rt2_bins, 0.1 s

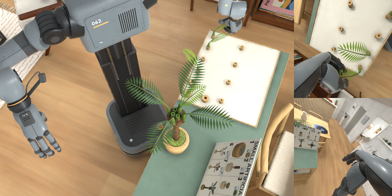R 424 -360 556, 0 0 -100, 100 0 0, 96, tips 17 -13 122, 29 106 123, 6 107 125, -18 107 121. L 50 590 147, -77 -3 -64, -59 -35 73, 17, tips 17 -32 122, 25 -65 124, 6 -67 124, -14 -67 121. Base. Camera 867 -141 1417, -43 12 -89, 42 90 -8

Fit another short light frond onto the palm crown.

0 128 128 128 128 128 128 0 128 128 128 128 128 128 128 128 128 128 128 128 128 128 128 128 128 128 195 128 128 128 128 128 128 128 128 128 128 128 128 128 128 128
